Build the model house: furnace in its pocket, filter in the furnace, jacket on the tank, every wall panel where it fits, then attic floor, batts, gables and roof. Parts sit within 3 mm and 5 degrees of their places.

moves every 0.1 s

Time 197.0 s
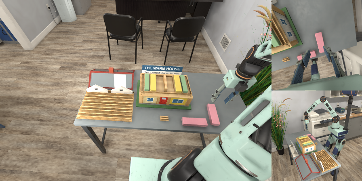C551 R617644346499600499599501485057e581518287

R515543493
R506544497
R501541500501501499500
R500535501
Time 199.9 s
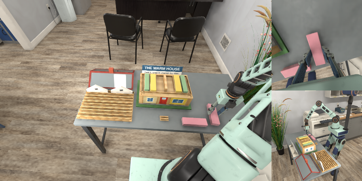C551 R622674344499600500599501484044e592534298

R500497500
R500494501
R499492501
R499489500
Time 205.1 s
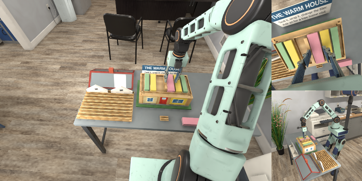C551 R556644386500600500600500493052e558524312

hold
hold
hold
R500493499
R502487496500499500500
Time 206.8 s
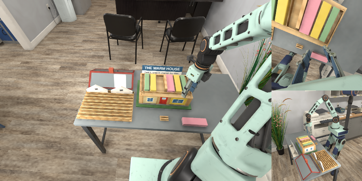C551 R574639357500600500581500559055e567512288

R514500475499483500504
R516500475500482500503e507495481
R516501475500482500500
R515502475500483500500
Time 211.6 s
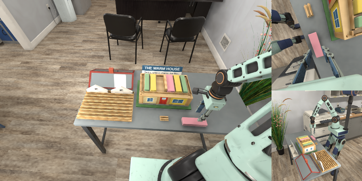C551 R586657333501600500512500599044e581516280

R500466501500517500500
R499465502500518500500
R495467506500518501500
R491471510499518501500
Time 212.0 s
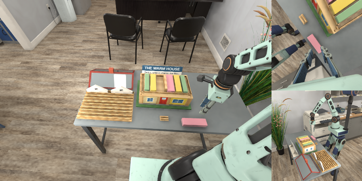C551 R585640334500600500540500591035e572508273

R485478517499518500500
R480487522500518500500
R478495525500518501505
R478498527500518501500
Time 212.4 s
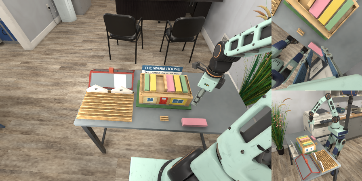C551 R577635344500600499564500577040e566507276

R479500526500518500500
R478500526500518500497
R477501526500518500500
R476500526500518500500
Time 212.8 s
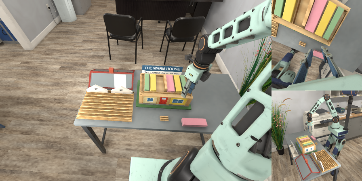C551 R568635356500600499583500556037e564509285

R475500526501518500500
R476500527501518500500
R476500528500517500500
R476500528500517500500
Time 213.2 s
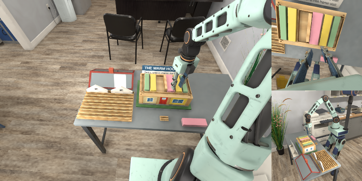C551 R557635368500600499595500532037e560513295

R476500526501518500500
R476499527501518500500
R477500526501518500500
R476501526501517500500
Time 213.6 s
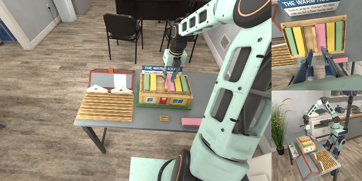C551 R547635379500600499600500505037e555517303

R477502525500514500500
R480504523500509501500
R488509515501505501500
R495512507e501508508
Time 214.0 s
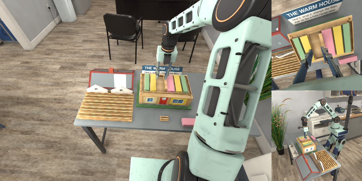C551 R541637387499600499600501493037e551522311

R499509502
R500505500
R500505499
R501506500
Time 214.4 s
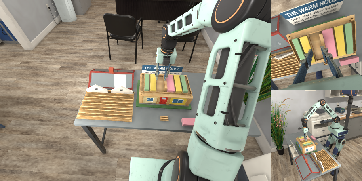C551 R540641387499600500600501493037e552523313

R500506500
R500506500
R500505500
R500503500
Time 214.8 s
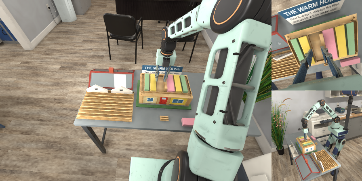C551 R540643387499600500600501493037e552524314

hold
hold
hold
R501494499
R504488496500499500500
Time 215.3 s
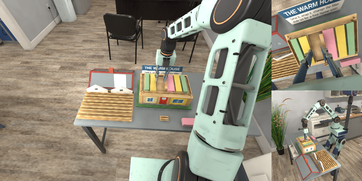C551 R540642387499600500600501493037e552524313

R511489488500493500500
R517495480500486500500
R521499476500483500500
R523500475500482500505
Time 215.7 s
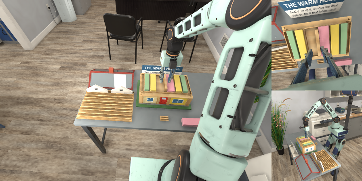C551 R547639380499600500599501510037e556519306

R522500474499482500500
R521500474499482500500
R521500474500483500500
R521500475500483499505
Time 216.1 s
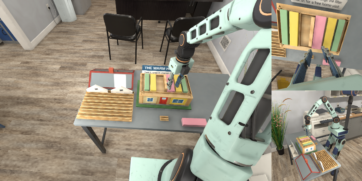C551 R556639369499600500593501537042e561515298

R522499474499482499500
R522499475499482500503
R522499474499483500500e513494480
R521500474500482500503
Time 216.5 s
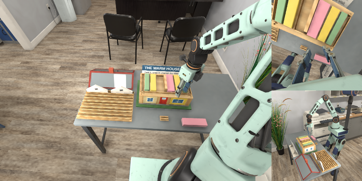C551 R565639357500600500580500560050e565511289

R521500474500482500500
R520500475499483500503
R522500476499483500500
R524500476500482500500
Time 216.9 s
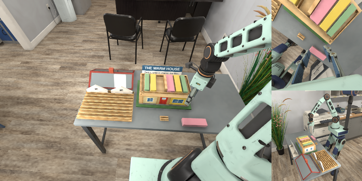C551 R574639346500600500560500580057e569509280

R523503475500482500500
R521508475499482500500
R518515478499482500500
R516522481500482500500
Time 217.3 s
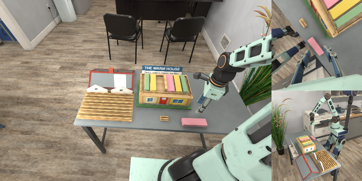C551 R583643336500600500536500593057e573509274

R511527487500483499500
R506531493500483499500
R502534497500484499500
R500535498500487500500
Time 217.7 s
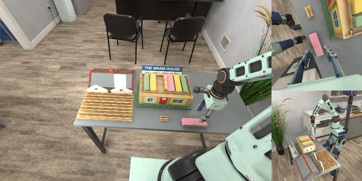C551 R586656332500600500511500599057e582515278

R500534499500493500500
R502532500
R501525500500500499500
R500518500
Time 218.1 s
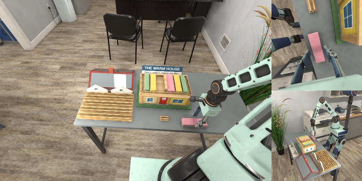C551 R586669331500600499504501600057e587523287

R500510501
R500504501
R500503501
R500504500
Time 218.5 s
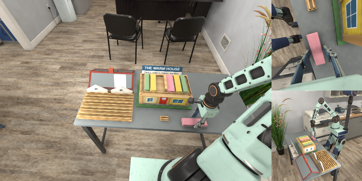C551 R586673332501600500504500600057e588525290

R500504500
hold
R500501500
hold
hold
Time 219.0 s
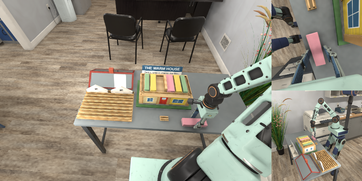C551 R586675332501600500505500600057e588526291

hold
R500500500500500500479
hold
hold
hold
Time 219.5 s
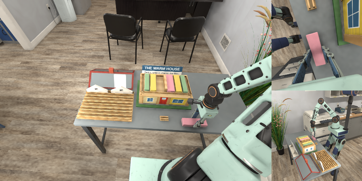C551 R586675332501600500505500600044e588526291

hold
hold
R500500500500500500504
hold
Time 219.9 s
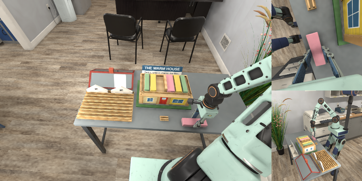C551 R586675332501600500505500600043e588526291

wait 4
R500499500
R500498500
R500498500
R500497500
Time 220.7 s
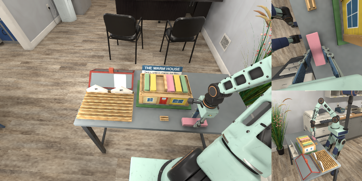C551 R586674332501600500505500600044e587525291

R500495500
R500493499
R500492499
R500490500
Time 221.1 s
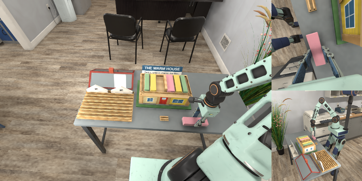C551 R586671331501600500505500600044e587523288

R500489500
R500491500
R501492500
R501494500
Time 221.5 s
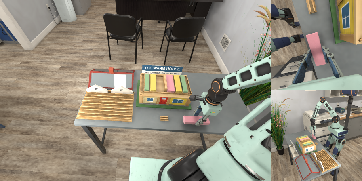C551 R586667331501600500505500600044e586521285

R500497500
hold
R500500500
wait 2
R500497500
R500493500
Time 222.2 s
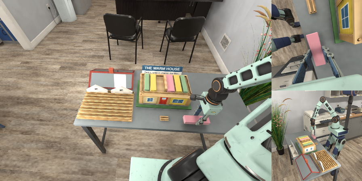C551 R586666331501600500505500600044e585520284

R499488500
R499485500500502500500
R499480500500506500500
R499476500500511501500
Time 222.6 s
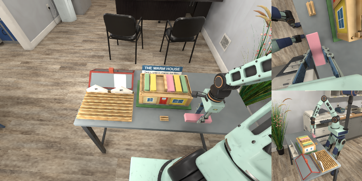C551 R586659331501600500509500600044e582516280

R499472500500514501500
R500471500500515500500
R498470501499515500500
R496470504499515501500
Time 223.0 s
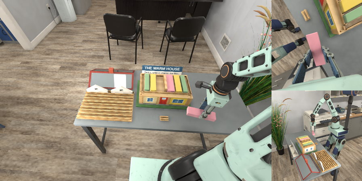C551 R586646332501600500531500595044e574510274

R492473509500516501500
R488478513500515500500e486494497
R484486518500515500500
R483493522500516500500
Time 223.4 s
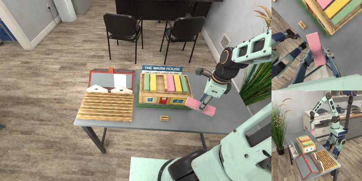C551 R581636337501600500552500585044e568506272

R482498524500516501500
R481500524500515500500
R480501524500515500500
R480500524501515500500
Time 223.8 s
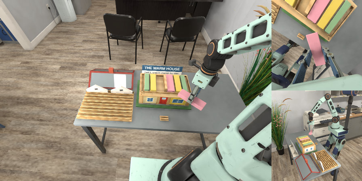C551 R574636347500600499569500572044e566508280

R481499523501515500500
R481499522501515500500
R481500522500515500500
R482500523500516500500
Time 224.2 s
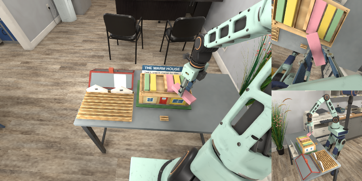C551 R565635358500600499585500552044e564510288

R481500523501516500500
R479500523501515501500
R479500523500515500500
R479500524500516500500
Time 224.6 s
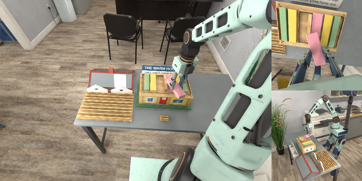C551 R557635368500600499595500530044e561513296

R481500524501515500500
R481500523501515500500
R481501522500515500500
R480501523500515500500
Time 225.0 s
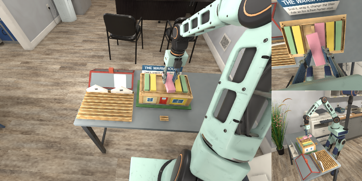C551 R548636378500600499600500507044e557517304

R482500521501512500500
R485500518501508500500
R489505513501504501500
R492509509
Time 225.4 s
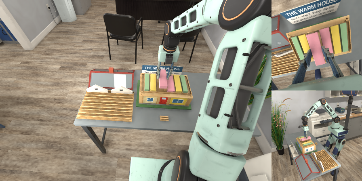C551 R542636385500600500600500494044e553521310

R496510504
R499507501
R500505500
R500504500
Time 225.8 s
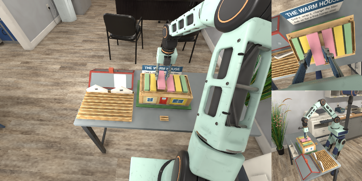C551 R541640387499600500600501493044e553523312

R499504500
R499505500
R500505500
R500505500
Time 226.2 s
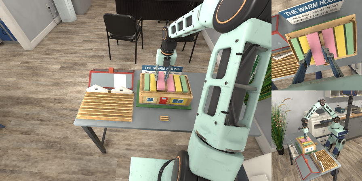C551 R541642387499600500600501493044e553524313

R500503500
R499502500
hold
R500501500499500499500
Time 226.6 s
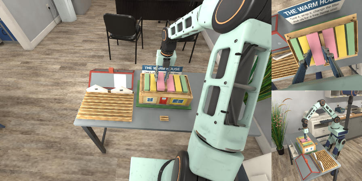C551 R540643387499600500600501493044e553524313

hold
hold
R501500500
R502500500
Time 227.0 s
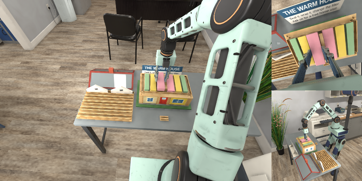C551 R541643387500600499600500493044e552524314

R502501500500501501500
R500501500
R500501500500500500500
R500501500
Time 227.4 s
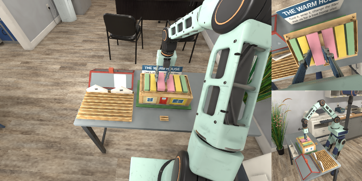C551 R541644387499600499600501493044e553525314

R500501500
R500501500
hold
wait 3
R500501500500500500515
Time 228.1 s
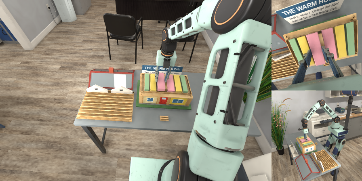C551 R541644387499600499600501493044e553525314

R500501500500500500506e504501500
R500500500
hold
hold
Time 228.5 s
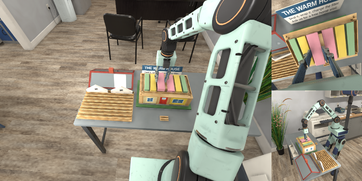C551 R541644387499600499600501493044e554525314

hold
hold
hold
R499493500
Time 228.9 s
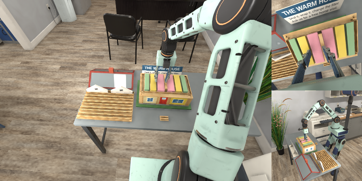C551 R541644387499600499600501493050e554525314

R495487500500499500500
R486487500500493500500
R476492500500486500500
R471497500500483500500
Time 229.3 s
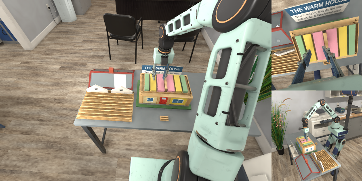C551 R537640387499600499600501500050e552523313

R470500500500482500497
R470501500500482500507
R470500500500481500490
R471500500500481500495
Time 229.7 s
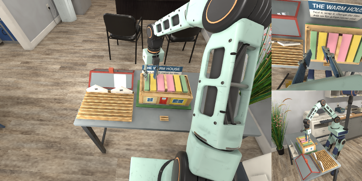C551 R523639387500600499596500527046e548525315

R471500500500482500496
R471500500500482500500
R471500500500482500493
R471501500500482500500
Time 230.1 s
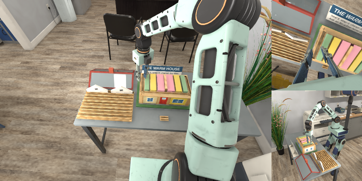C551 R509639387500600499583500556036e544527318

R471502499500482501496
R471501499500481501500
R472500499500481500500e493508507
R471499500500482500500
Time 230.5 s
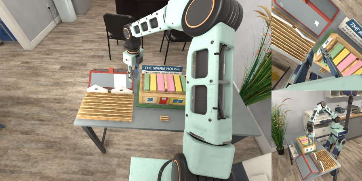C551 R497640387500600499566501575032e540530321

R471500500500482500500
R471503500501482500500
R472507499501482500503
R475513500500482500500
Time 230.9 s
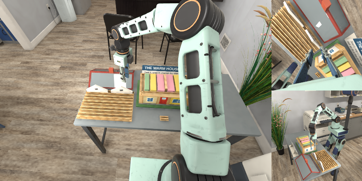C551 R482641387501600500540500592035e534534325

R479519500500482501495
R486524500500481501500
R493526499500482500500
R496530500501488500500
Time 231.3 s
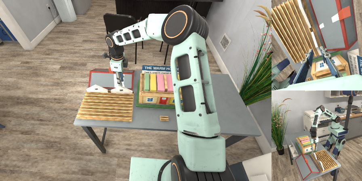C551 R476649387501600499516501599030e531541329

R498531501501493500500
R500526500
R501518501e502511506
R500510500
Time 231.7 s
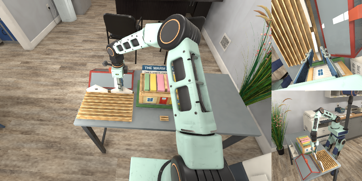C551 R475662387501600500507500600030e530548333

R500505500
R500503500
R500503500
hold
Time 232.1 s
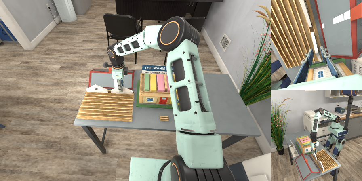C551 R475664387501600500507500600030e530549333

hold
R500500500
hold
R500500500500500500470
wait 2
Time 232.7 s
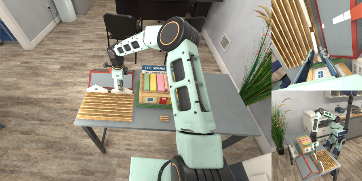C551 R475664387501600500507500600018e530549333

hold
hold
hold
hold
